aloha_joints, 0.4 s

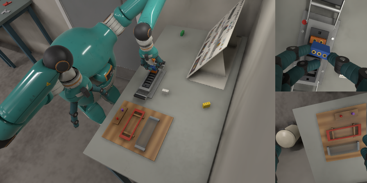R joints 132 83 -60 110 127 -115 -21, 373 -233 260, 0 0 -100, 0 100 0, 126, tips 0 -75 146, 12 74 147, -12 74 147. L joints 148 71 -102 130 -63 82 102, 362 159 99, 2 13 -99, 93 35 7, 17, tips 0 18 144, 12 -24 147, -12 -8 142. Torso joints 405. Base. Camera 785 -373 793, -45 42 -79, 80 58 -15
[2.584, 1.236, -1.777, 2.262, -1.107, 1.430, 1.772, 0.14, 0.000, 0.018, 0.144, 0.012, -0.024, 0.147, -0.012, -0.008, 0.142, 2.304, 1.441, -1.048, 1.921, 2.216, -2.010, -0.371, 1.00, 0.000, -0.075, 0.146, 0.012, 0.074, 0.147, -0.012, 0.074, 0.147, 0.405, 0.000, 0.000, 0.000]

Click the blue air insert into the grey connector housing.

[2.566, 1.168, -1.785, 2.267, -1.128, 1.393, 1.891, 0.02, 0.000, 0.006, 0.140, 0.012, -0.004, 0.140, -0.012, -0.007, 0.142, 2.304, 1.442, -1.048, 1.922, 2.217, -2.009, -0.372, 1.00, 0.000, -0.075, 0.146, 0.012, 0.074, 0.147, -0.012, 0.074, 0.147, 0.405, 0.000, 0.000, 0.000]
